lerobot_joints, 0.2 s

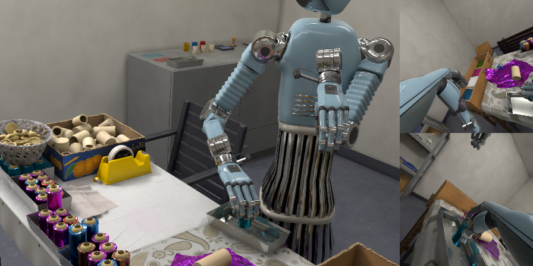R joints -3 30 -3 105 54 -32 -26, 504 -220 65, 27 12 -96, 88 37 29, 34, tips 16 65 127, 25 115 127, 6 116 127, -11 109 122, -27 112 106. L joints 43 -15 -19 120 -27 -115 17, 498 -35 319, 0 0 -100, -100 0 0, 108, tips 16 -23 126, 25 -155 127, 7 -155 127, -11 -156 122, -28 -156 103. Torso joints 409. Camera 1792 -282 807, -93 -6 -36, -9 99 6
{"right_j1.pos": -3.3, "right_j2.pos": 30.1, "right_j3.pos": -3.2, "right_j4.pos": 105.3, "right_j5.pos": 53.5, "right_j6.pos": -32.0, "right_j7.pos": -26.2, "right_grip.pos": 32, "right_thumb_x.pos": 16.0, "right_thumb_y.pos": 64.7, "right_thumb_z.pos": 126.7, "right_index_x.pos": 25.2, "right_index_y.pos": 114.7, "right_index_z.pos": 127.2, "right_middle_x.pos": 6.5, "right_middle_y.pos": 116.3, "right_middle_z.pos": 127.0, "right_ring_x.pos": -11.1, "right_ring_y.pos": 109.2, "right_ring_z.pos": 122.5, "right_little_x.pos": -27.5, "right_little_y.pos": 112.3, "right_little_z.pos": 106.2, "left_j1.pos": 43.4, "left_j2.pos": -15.3, "left_j3.pos": -19.4, "left_j4.pos": 119.9, "left_j5.pos": -26.6, "left_j6.pos": -114.8, "left_j7.pos": 16.9, "left_grip.pos": 100, "left_thumb_x.pos": 16.1, "left_thumb_y.pos": -22.9, "left_thumb_z.pos": 126.4, "left_index_x.pos": 24.9, "left_index_y.pos": -155.2, "left_index_z.pos": 127.3, "left_middle_x.pos": 6.5, "left_middle_y.pos": -155.1, "left_middle_z.pos": 127.3, "left_ring_x.pos": -11.4, "left_ring_y.pos": -155.9, "left_ring_z.pos": 122.4, "left_little_x.pos": -27.9, "left_little_y.pos": -155.8, "left_little_z.pos": 103.1, "t1.pos": 409.3}

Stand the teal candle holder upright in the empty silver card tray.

{"right_j1.pos": -3.4, "right_j2.pos": 30.3, "right_j3.pos": -4.8, "right_j4.pos": 102.4, "right_j5.pos": 55.5, "right_j6.pos": -29.0, "right_j7.pos": -28.7, "right_grip.pos": 18, "right_thumb_x.pos": 16.2, "right_thumb_y.pos": 70.7, "right_thumb_z.pos": 126.2, "right_index_x.pos": 24.6, "right_index_y.pos": 108.1, "right_index_z.pos": 126.2, "right_middle_x.pos": 6.4, "right_middle_y.pos": 111.6, "right_middle_z.pos": 126.0, "right_ring_x.pos": -11.2, "right_ring_y.pos": 109.8, "right_ring_z.pos": 122.4, "right_little_x.pos": -27.4, "right_little_y.pos": 112.2, "right_little_z.pos": 106.2, "left_j1.pos": 43.4, "left_j2.pos": -15.3, "left_j3.pos": -19.4, "left_j4.pos": 119.9, "left_j5.pos": -26.6, "left_j6.pos": -114.8, "left_j7.pos": 16.9, "left_grip.pos": 100, "left_thumb_x.pos": 16.1, "left_thumb_y.pos": -22.9, "left_thumb_z.pos": 126.4, "left_index_x.pos": 24.9, "left_index_y.pos": -155.2, "left_index_z.pos": 127.3, "left_middle_x.pos": 6.5, "left_middle_y.pos": -155.1, "left_middle_z.pos": 127.3, "left_ring_x.pos": -11.4, "left_ring_y.pos": -155.9, "left_ring_z.pos": 122.4, "left_little_x.pos": -27.9, "left_little_y.pos": -155.8, "left_little_z.pos": 103.1, "t1.pos": 409.4}
